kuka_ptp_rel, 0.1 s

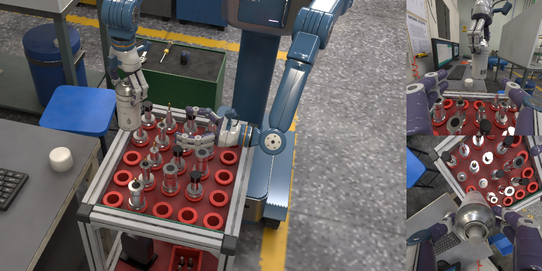R joints 141 11 76 -9 -63 -63, 618 -304 295, 1 0 -100, 49 87 0, 57, tips 0 -37 145, 12 37 146, -12 37 146. L joints 102 -14 57 102 -83 -47, 640 -136 243, 0 -100 1, -100 0 1, 96, tips 0 57 146, 12 -56 147, -12 -56 147. Torso joints 680. Camera 1460 45 1038, -70 -11 -70, -21 97 6

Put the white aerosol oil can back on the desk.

R: PTP_REL {A1 0.55, A2 3.00, A3 0.28, A4 -2.71, A5 -0.10, A6 -0.64}
R: GRIP(42.8)
L: PTP_REL {A1 0.04, A2 0.12, A3 0.05, A4 -0.07, A5 -0.10, A6 0.00}
L: GRIP(96.9)
